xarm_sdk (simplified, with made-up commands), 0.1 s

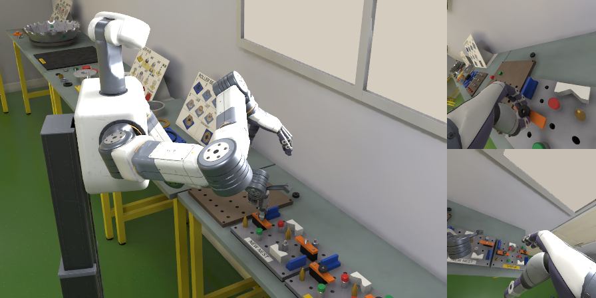R 461 -150 454, 0 0 -100, 100 0 0, 96, tips 15 -12 123, 21 106 124, 4 106 125, -13 107 122, -28 104 102. L 520 110 63, 0 1 -100, -29 -96 -2, 20, tips 15 -29 124, 24 -64 125, 6 -64 125, -10 -40 60, -21 -39 54. Base. Camera 133 -1459 1126, 14 88 -44, 99 -16 -1
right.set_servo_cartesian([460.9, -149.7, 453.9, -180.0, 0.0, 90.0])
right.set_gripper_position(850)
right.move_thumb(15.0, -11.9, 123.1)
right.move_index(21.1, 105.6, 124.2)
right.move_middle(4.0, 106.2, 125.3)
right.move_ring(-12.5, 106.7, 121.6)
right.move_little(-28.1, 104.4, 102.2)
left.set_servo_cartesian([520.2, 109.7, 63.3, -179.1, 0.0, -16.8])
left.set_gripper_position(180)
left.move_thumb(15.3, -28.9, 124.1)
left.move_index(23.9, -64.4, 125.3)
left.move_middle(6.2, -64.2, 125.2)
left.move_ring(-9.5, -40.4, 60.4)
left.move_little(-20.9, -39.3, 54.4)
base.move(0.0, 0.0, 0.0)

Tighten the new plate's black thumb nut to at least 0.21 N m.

right.set_servo_cartesian([460.5, -150.0, 454.0, -180.0, 0.0, 89.9])
left.set_servo_cartesian([520.1, 109.7, 63.4, -179.1, 0.0, -20.3])
left.set_gripper_position(47)
left.move_thumb(16.3, -40.9, 121.2)
left.move_index(23.1, -59.2, 124.4)
left.move_middle(6.1, -58.4, 122.9)
left.move_ring(-9.5, -41.4, 57.4)
left.move_little(-21.0, -40.3, 52.4)
base.move(0.0, -0.1, 0.0)
